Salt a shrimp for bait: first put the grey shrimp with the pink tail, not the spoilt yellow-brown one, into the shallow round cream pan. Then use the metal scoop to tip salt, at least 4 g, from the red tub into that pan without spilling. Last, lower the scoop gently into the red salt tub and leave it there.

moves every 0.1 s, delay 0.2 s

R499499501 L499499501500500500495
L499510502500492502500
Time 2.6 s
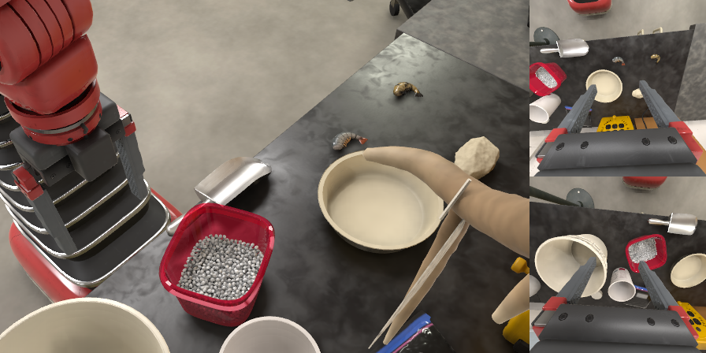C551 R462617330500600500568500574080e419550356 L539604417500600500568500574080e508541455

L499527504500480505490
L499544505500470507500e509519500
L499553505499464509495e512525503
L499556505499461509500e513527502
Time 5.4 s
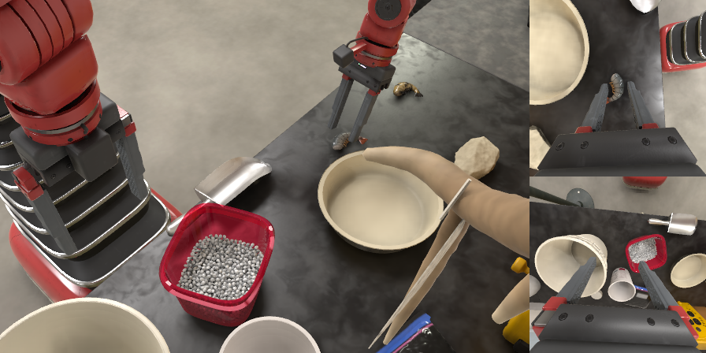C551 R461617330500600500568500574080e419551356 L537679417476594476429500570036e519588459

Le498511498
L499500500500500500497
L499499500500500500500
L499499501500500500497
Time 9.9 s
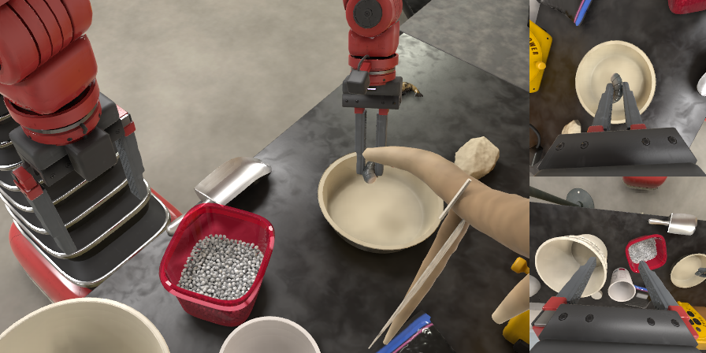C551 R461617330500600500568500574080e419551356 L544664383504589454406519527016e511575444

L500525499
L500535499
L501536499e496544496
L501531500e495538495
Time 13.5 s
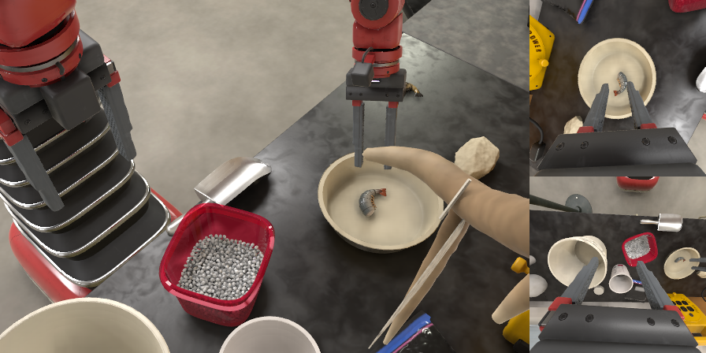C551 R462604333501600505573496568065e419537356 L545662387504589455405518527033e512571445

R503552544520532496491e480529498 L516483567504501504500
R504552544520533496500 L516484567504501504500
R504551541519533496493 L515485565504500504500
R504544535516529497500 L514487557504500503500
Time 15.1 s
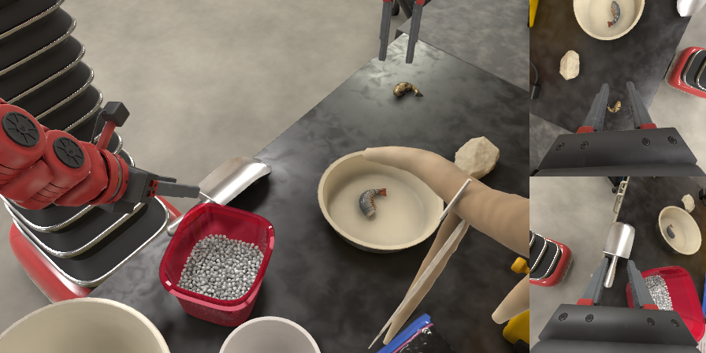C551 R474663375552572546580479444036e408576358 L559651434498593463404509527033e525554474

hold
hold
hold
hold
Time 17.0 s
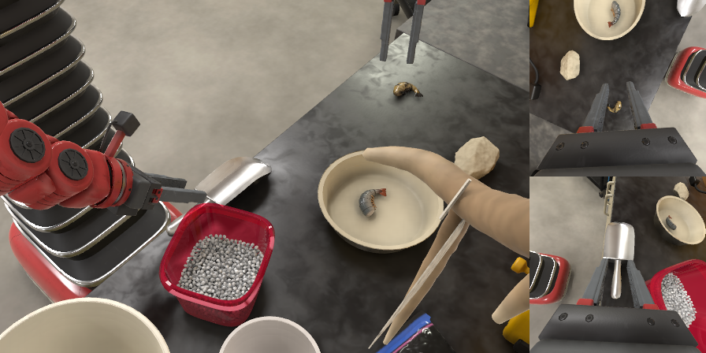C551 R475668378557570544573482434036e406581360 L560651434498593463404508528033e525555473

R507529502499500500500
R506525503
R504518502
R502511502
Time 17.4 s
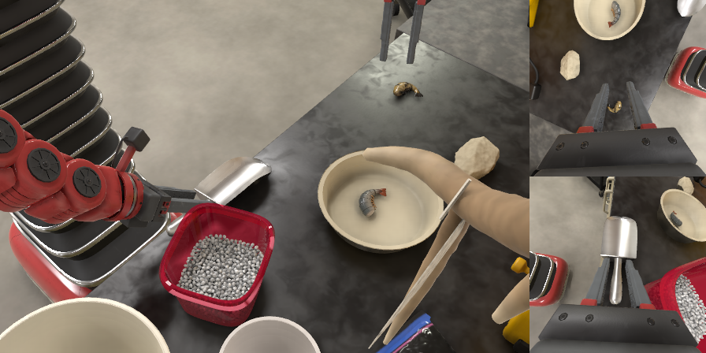C551 R478677379557569544573482434030e409588359 L560651434498593463404508527033e525555473

hold
L498499500
R499499500500501500471 L498499500
hold
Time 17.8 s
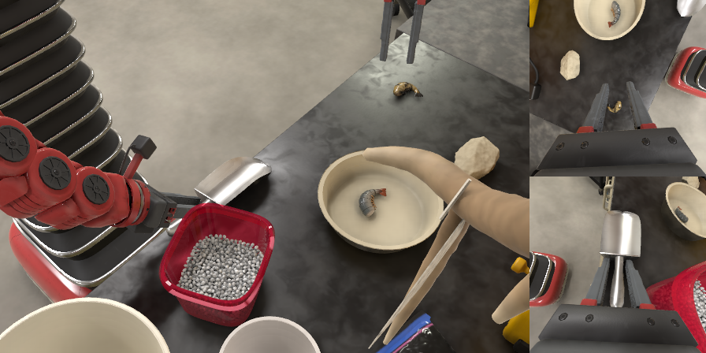C551 R479680379557569544573481434030e410593360 L560651434498593463404508527033e525555473

R499499500
hold
hold
hold
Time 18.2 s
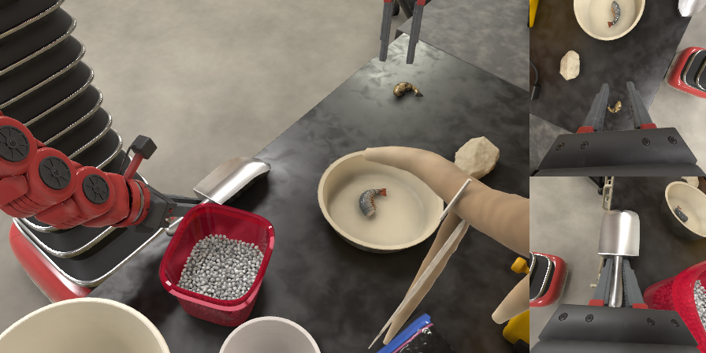C551 R479680379557569543572482433017e410593360 L560651434498593463404508527033e525555473

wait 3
Re498505501
R499499501e494508503
Re492510504
hold
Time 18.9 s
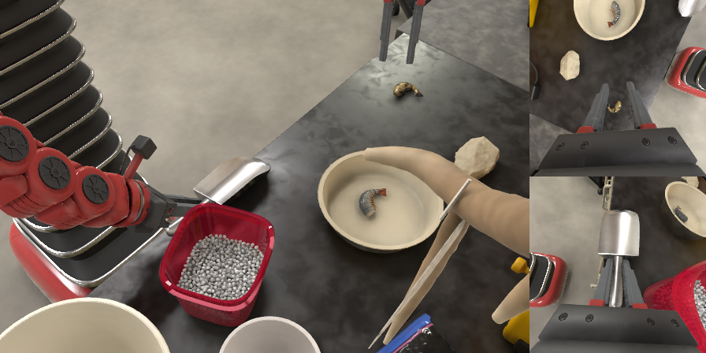C551 R479680379558569543572481433017e410593360 L559651434498593463404508528033e525555473

Re493511504
hold
Re493512506
Re493513507
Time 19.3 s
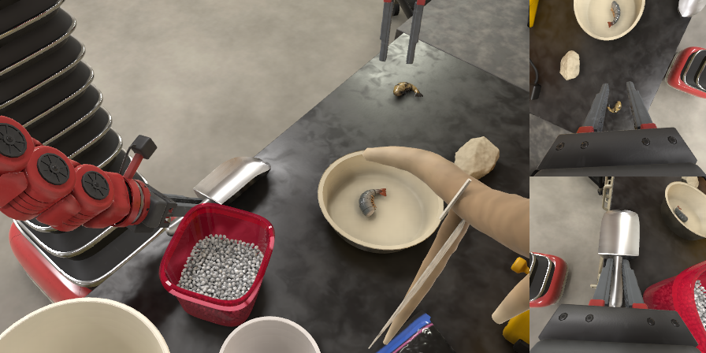C551 R479680379558569543572482433017e407596361 L560651434498593463404508527033e525555473

hold
Re494512507
Re494514509
hold
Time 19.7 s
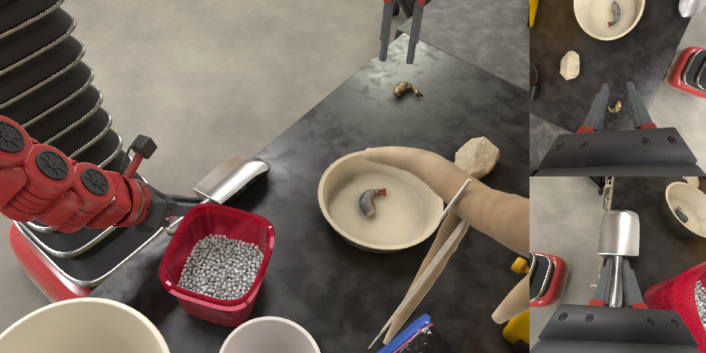C551 R479680379557569543572482433017e405599363 L560651434498593463404508528033e525555473

Re495514511
Re496515512
Re497515514
Re499515514
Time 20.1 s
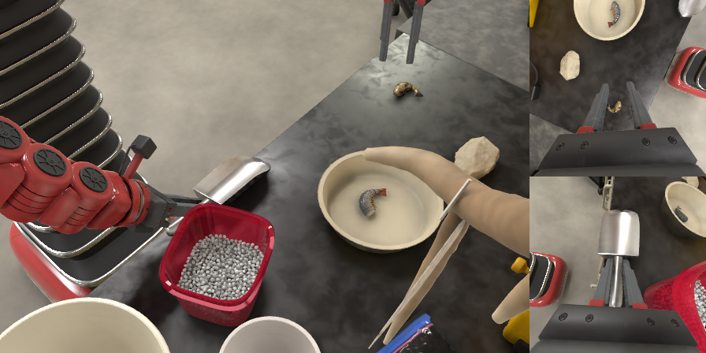C551 R479680379557569543572482433017e403602365 L559651434498593463404508528033e525555473

Re500515515
Re502515517
R499499500499500499500e503515519
Re506515521
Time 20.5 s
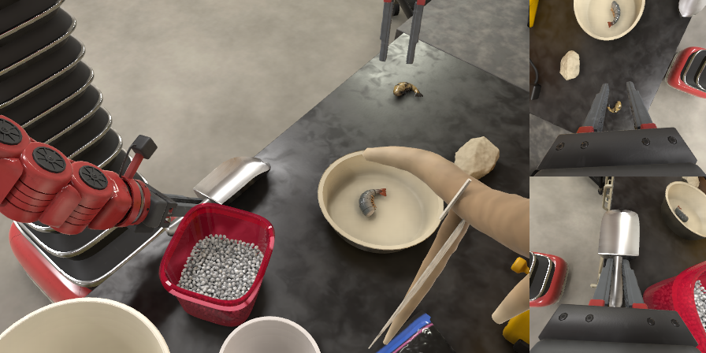C551 R479680379557569543572482434017e402606369 L560651434498593463404508528033e525555473

R500499500e510515523
Re512514524
Re514514523
R498499502e513512521
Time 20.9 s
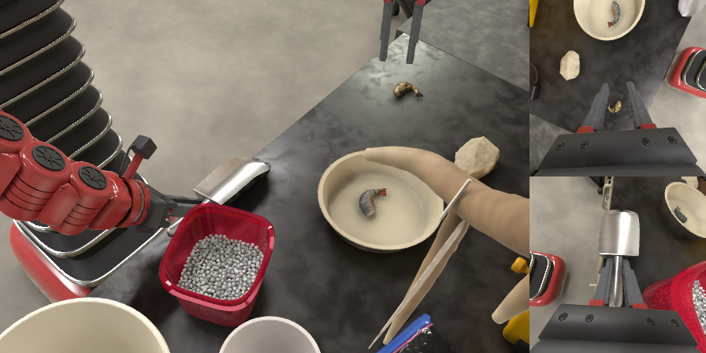C551 R479680379558570543573481434017e403610375 L559651434498593463404508528033e525555473

Re512511518
Re509511512
Re506510507
Re505509505
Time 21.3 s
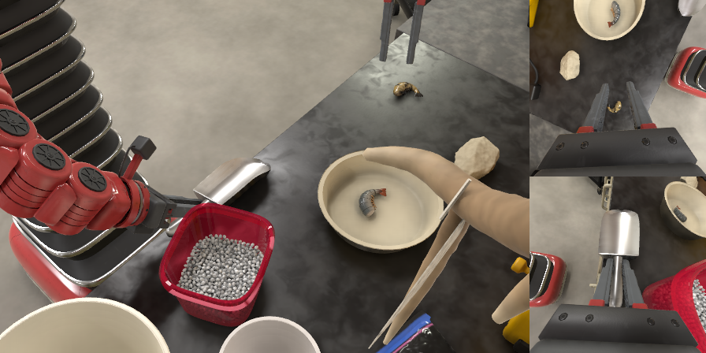C551 R479680379558569543572481434017e407614383 L560651434498593463404508527033e525555473

R500499502500500500500e505511505 Le500502499
Re503511504
Re502510501
Re500509499
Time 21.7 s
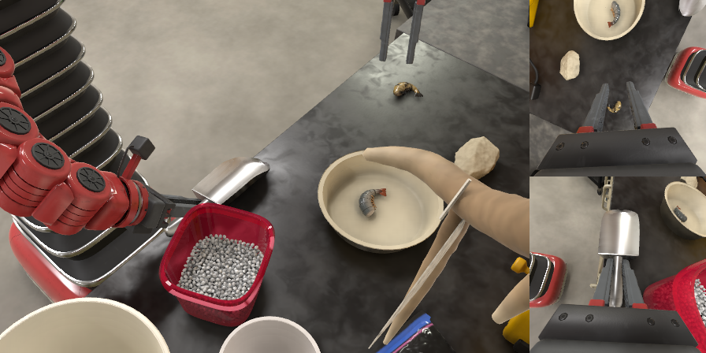C551 R478680379558569543572481433017e409617386 L559651434498593463404508527033e525555473

Re499509498
Re498511498
Re497513498
Re496516497
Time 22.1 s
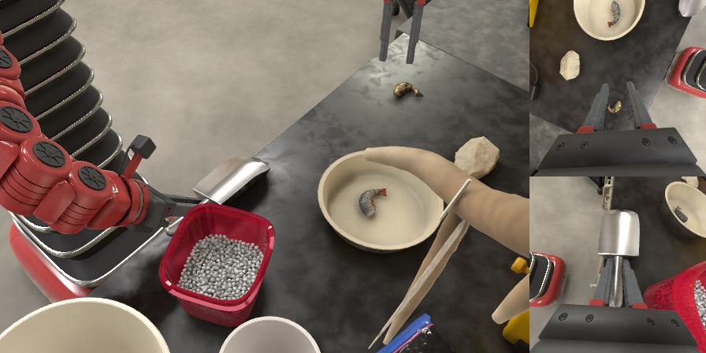C551 R479680379558569543572481433017e409618387 L559651434498593463404508528033e525555473

Re494518497
Re493520496
Re492521495
Re490523494
Re489524493
Re487526492
Re485527491
Re484527489
Re482528488
Re480528486
Re479529485
R498490499
R497477497
R495460493500501501500e500501502
R492447489500502502500e468513471
R490437483499502503500e466505461
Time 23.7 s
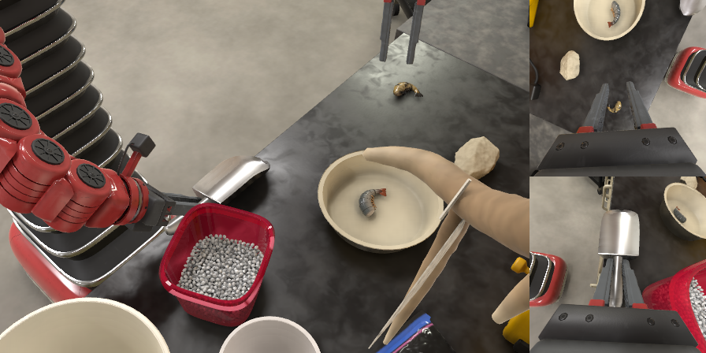C551 R478678378558570543572481433017e410618388 L560651434498593463404508528033e525555473

R489424475497502502500e467489452
R488411468495503503500e473471449 L498498500
R486415468495505506500e481460452
R483439468496509510500e487460459
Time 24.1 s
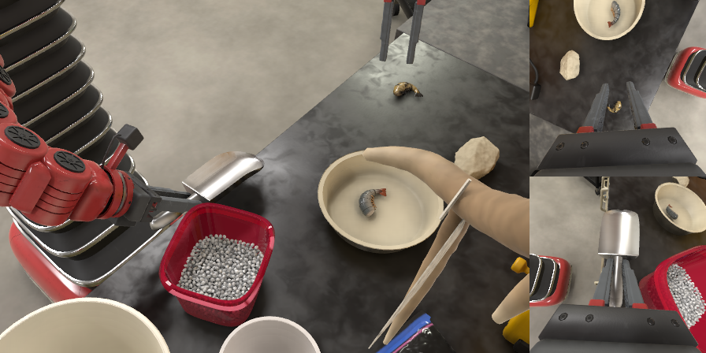C551 R474670374558571540568485429017e403622385 L560651434497593463404508528033e525555473

R481458463497513513500e490462465 L499499501
R479468457496516514500e491461468
R478472453496518515500e492459471
R476475451495518515500e494456474 L498499500
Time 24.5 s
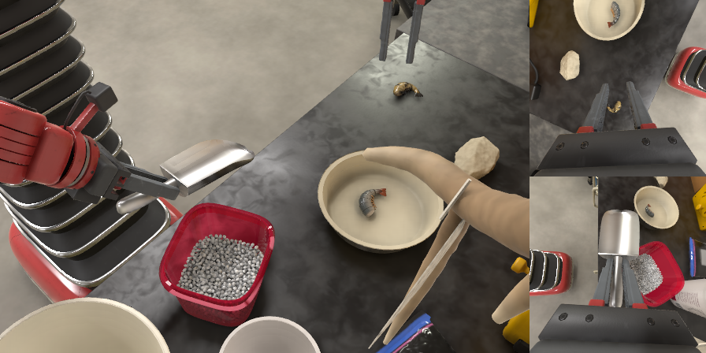C551 R469648363554578532564487424017e397611371 L559651434498593463404508527033e525554473

R476475451495518515500e498455477
R475476451495518515500e502453484 Le500502500
R476476451494519515500 L499498501
R481478460495515512500e511460496
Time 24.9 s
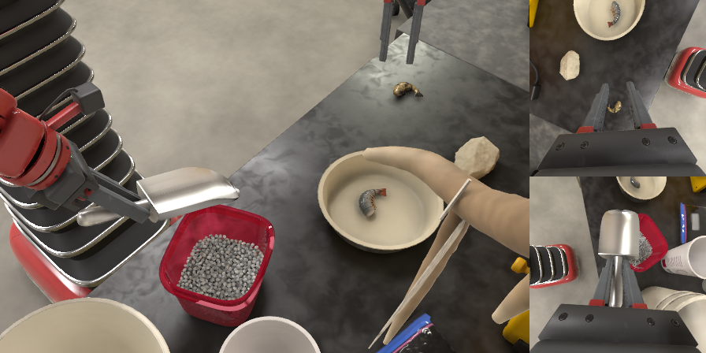C551 R462640348545587519550493414017e395598363 L559651434498593463404508527033e525555473

R487485475e510473499
R493492489498505503500
hold
hold
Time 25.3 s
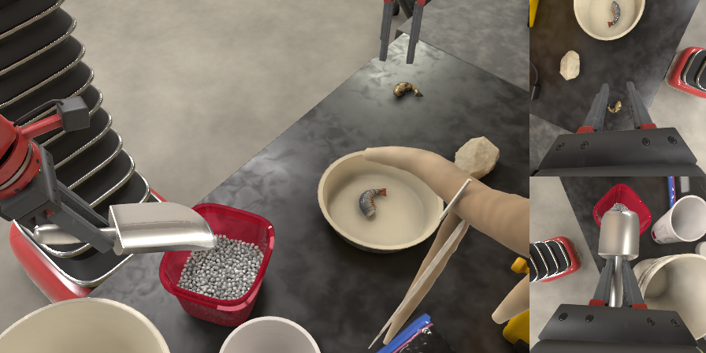C551 R456634335535593508536495407017e396585360 L560651434498593463404508528033e525555473

hold
R499499501499500501500
R502500502497499506500
R506501503494499513500
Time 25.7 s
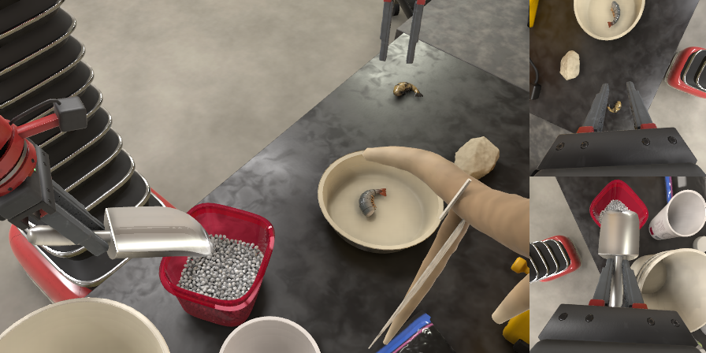C551 R455634334534594507534494406017e396584360 L560651434498593463404508528033e525554473

R510502504492498518500e555484523
R513503505490498520500e566481533
R514504507489498521500e571482540
R514505509489498521500e574486542
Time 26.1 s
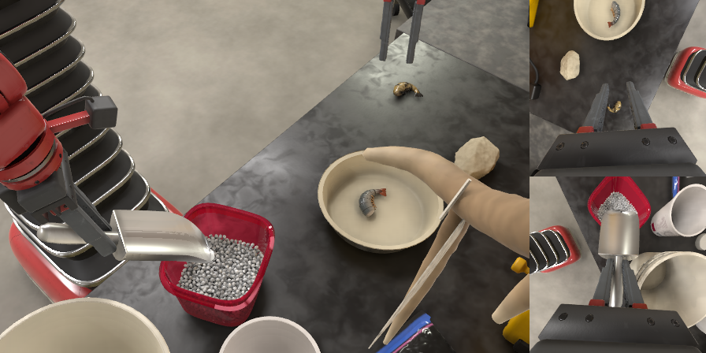C551 R458635334522598502536494407017e405582363 L559651434498593463404508527033e525554473

R514506510489498522500e574490543
R515507510489498522500
R515508510491498519500 L498499500
R515508509492497515500
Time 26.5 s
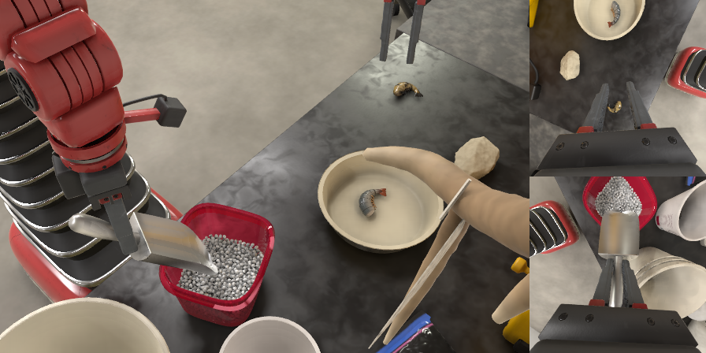C551 R463637336499600492539493408017e426577374 L560651434498593463404508528033e525554473

R513509508494498510500
R511510506 L498498500
R509512505498499502500
R509513504
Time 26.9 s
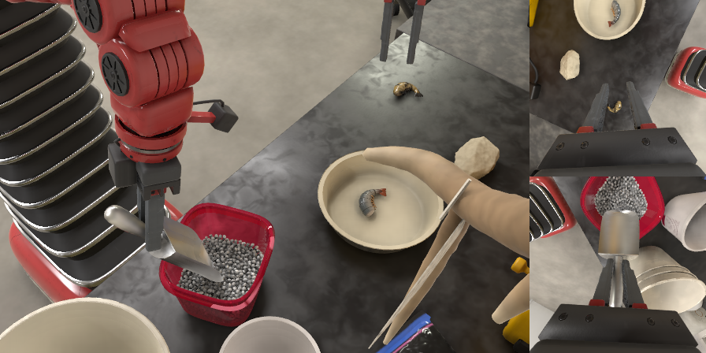C551 R468641339483597485542493409017e443576384 L560652434498593463404508527033e525554473

R509513503
R509514504
R510515505
R509514504501500499500
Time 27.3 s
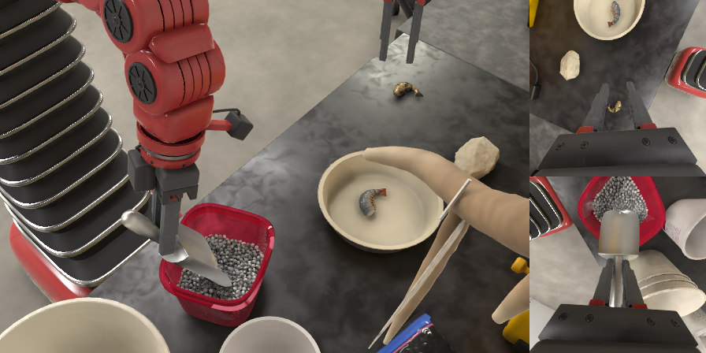C551 R471645340482597484542493410017e448575386 L559651434498593463404508528033e525554473

R502510502504502494500
R495505500507503489500
R490502498509504485500
R488499496510504483500
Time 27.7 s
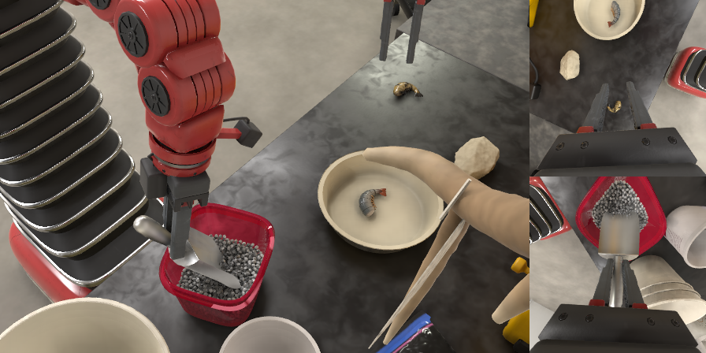C551 R474649340484598485541493409017e450574386 L560651434498593463404508527033e525555473

R488497496511504481500
R488496496511504480500
R489495497511504479500e467491484
R489495495510504479500e462502481
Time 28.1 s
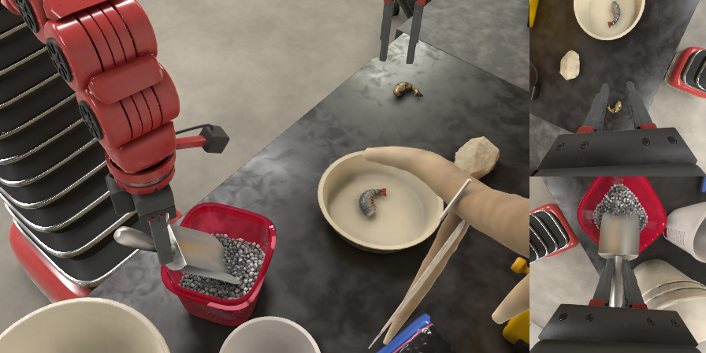C551 R470649339501600496536496407017e440575382 L560651434498593463404508528033e525555473

R492490488507504481500e454518474
R492492493506502485500e446533469
R492495501507500488500e448533471
R490499508507499489500e454527477
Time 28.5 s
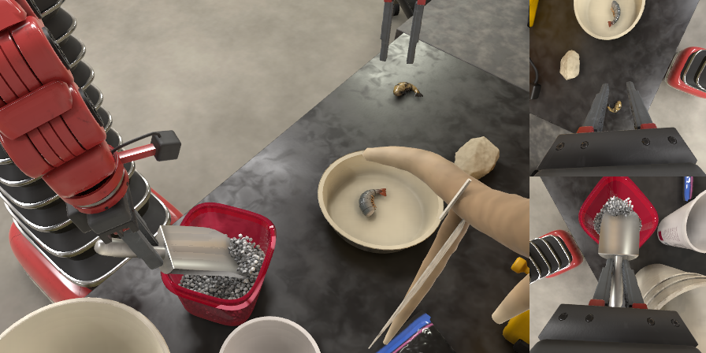C551 R468647337523597505531497405017e428574377 L560651434497593463404508528033e525555473

R490497506508499485500e454520480
R488493503509499482500e450519478
R487489500510499479500e447520476
R487488498510500477500e445524477
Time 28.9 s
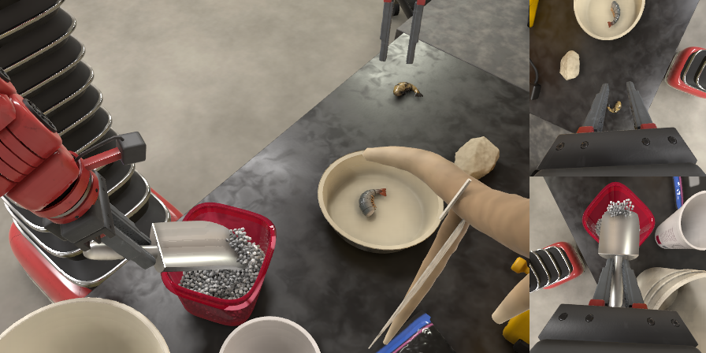C551 R466647337536593511531499405017e412583370 L560651434498593463404508527033e525555473

R487490498510500476500e448528479
R489492498510500475500e452532484
R490494497510500474500
R491497497510500474500
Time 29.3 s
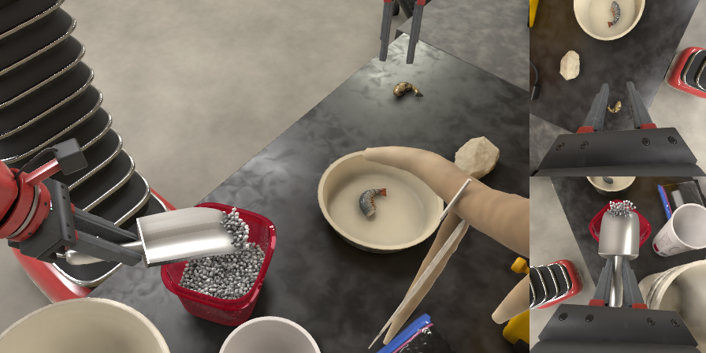C551 R462644337556580520532501405017e395590363 L559651434498593463404508528033e525555473

R492499498509500475500
R493500498509501476500
R494500499509501476500
R496500499508501476500
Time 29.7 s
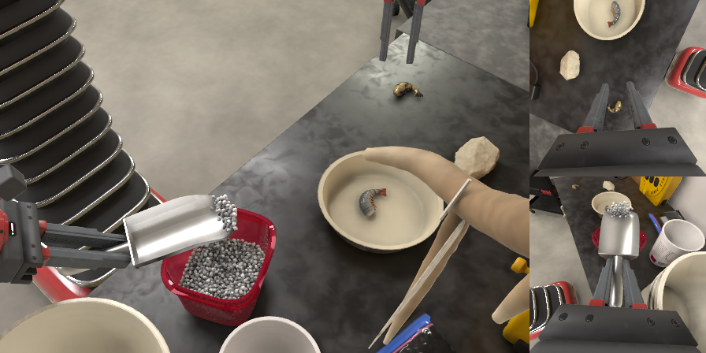C551 R460644336576560527533502405017e383600360 L560651434498593463404508527033e525555473

R498499500508500476500
R500498501508500477500
R501496502506500482500
R501497503
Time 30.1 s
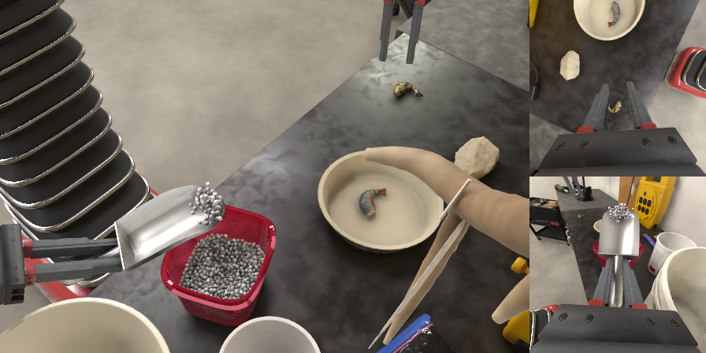C551 R459644335588535531533502406017e379608359 L559651434498593463404508528033e525555473

hold
hold
hold
hold
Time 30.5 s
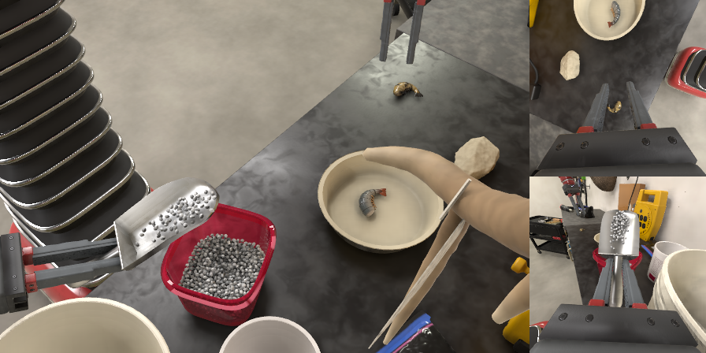C551 R459644336592523532533502406017e380610357 L560651434498593463404508527033e525555473

hold
hold
hold
hold
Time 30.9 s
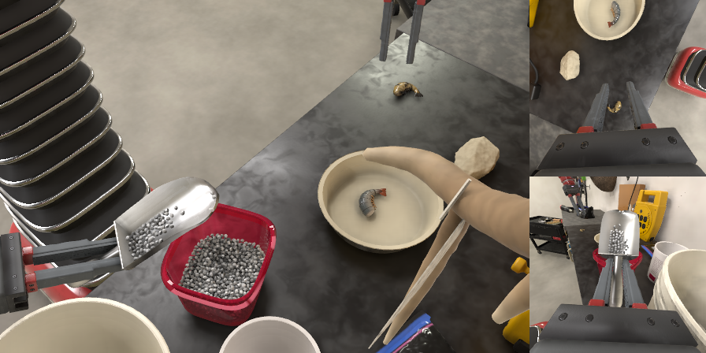C551 R459644336592523533533502406017e380610357 L560651434498593463404508528033e525555473

hold
hold
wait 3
R507499506
R517500512
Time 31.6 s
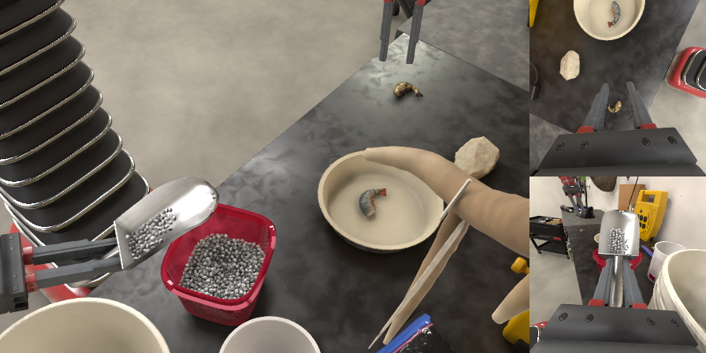C551 R459644336592523532533502406017e380610357 L560651434498593463404508527033e525555473

R530500520
R538500525
R544500529500501499500
R546501530
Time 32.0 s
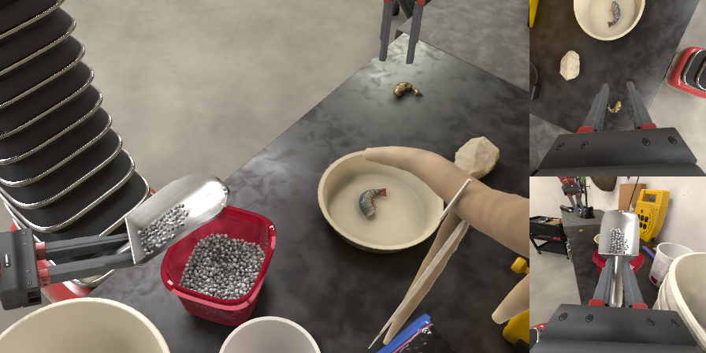C551 R464644338592523533533502406017e382612359 L559651434498593463404508528033e525555473

R548500530
R547501530
R547502530
R547501530
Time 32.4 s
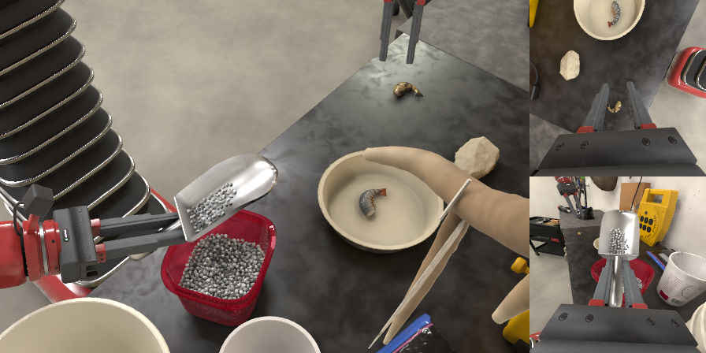C551 R479645347592523532533502406017e389617365 L560651434498593463404508528033e525555473

R543501528499501502500
R537500524497501506500
R528498520495501512500
R520495515493501518500
